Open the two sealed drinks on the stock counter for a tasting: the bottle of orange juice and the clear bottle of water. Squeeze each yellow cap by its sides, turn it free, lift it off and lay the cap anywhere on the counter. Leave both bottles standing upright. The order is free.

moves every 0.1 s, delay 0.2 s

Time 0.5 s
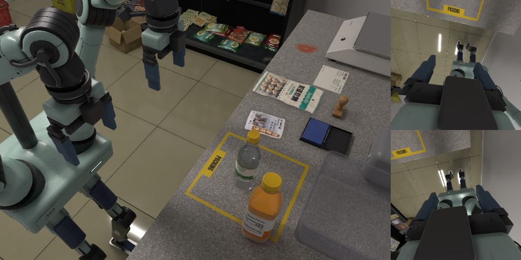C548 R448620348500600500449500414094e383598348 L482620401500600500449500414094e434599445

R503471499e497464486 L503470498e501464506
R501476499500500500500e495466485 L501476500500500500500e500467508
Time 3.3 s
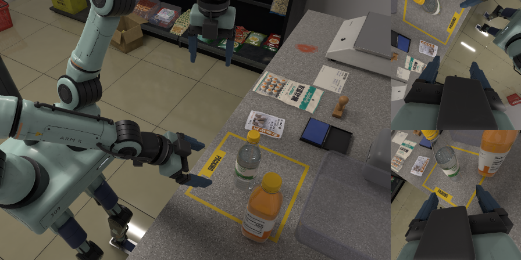C548 R507666366574564521517512402094e400591339 L508617411500600500402500518075e448590441

R522521508497495487500
hold
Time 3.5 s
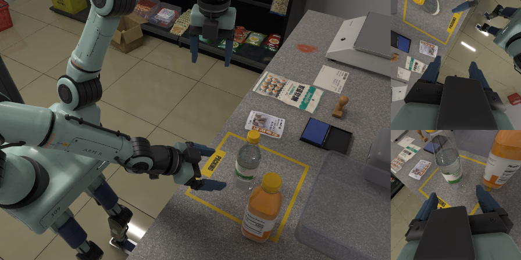C548 R517676370582552524526505404094e413599343 L508617411500600500402500519070e448590441

hold
hold
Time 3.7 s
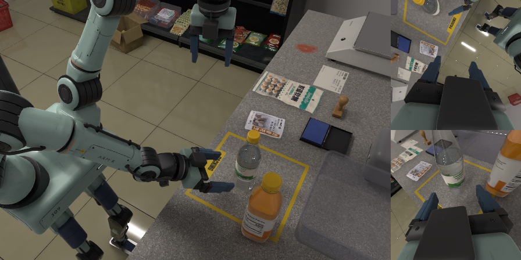C548 R520679371585547526529501404094e417601344 L508617411500600500402500519070e448590441

hold
hold
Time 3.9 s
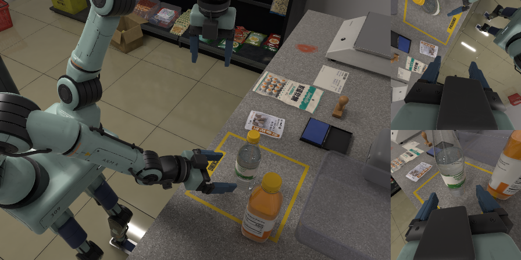C548 R521679371585545526529501404094e417602344 L508617411500600500402500519070e448590441

R507500502
R514500505
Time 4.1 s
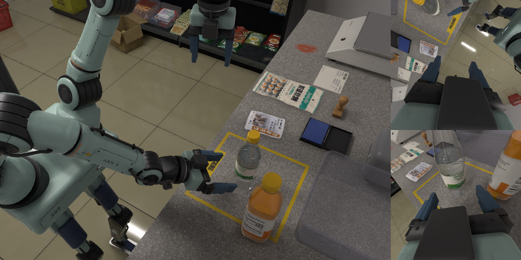C548 R521680371585545526529501404094e417602344 L508617411500600500402500519070e448590441

R525501508499500500500
R534501511
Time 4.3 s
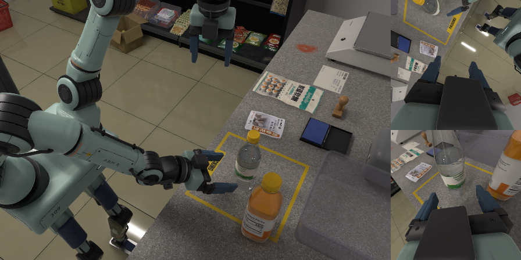C548 R522679372585545526529501404094e418603344 L508617411500600500402500519070e448590441

R537501512
R535501511
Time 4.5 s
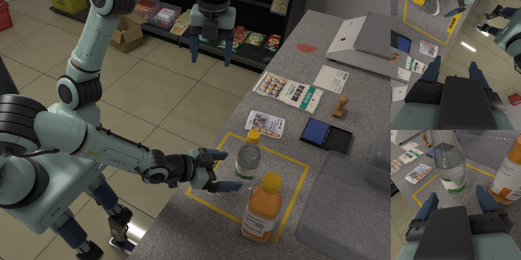C548 R527680373585545526529500404094e421605346 L508617411500600500402500519070e448590441

R527500508
R519500506
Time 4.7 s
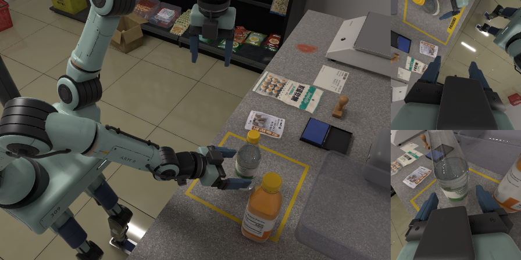C548 R533680375585545526529500404094e424608347 L508617411500600500402500519070e448590441

hold
hold
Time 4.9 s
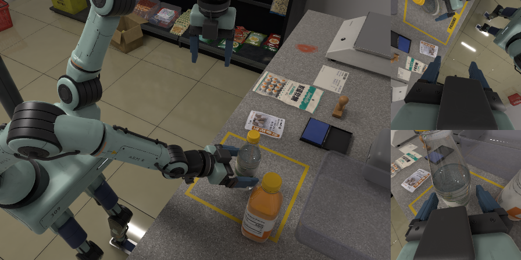C548 R536680376585545526529500404094e426610347 L508617411500600500402500519070e448590441

hold
R501500500500500500462
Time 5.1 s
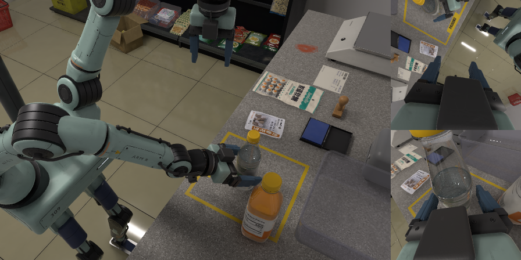C548 R538680377585545526529500404094e427611348 L508617411500600500402500519070e448590441

hold
R500500500
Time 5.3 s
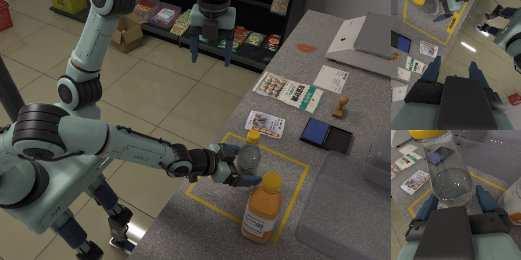C548 R538680377585545526529500404082e427611348 L508617411500600500402500519070e448590441

hold
hold
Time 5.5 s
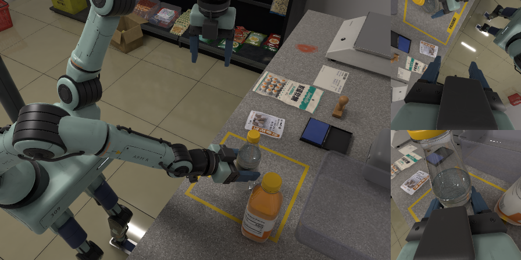C548 R538680377585545526529500404062e427611348 L508617411500600500402500519070e448590441

hold
R499499501500500500494 L502506497500505500500
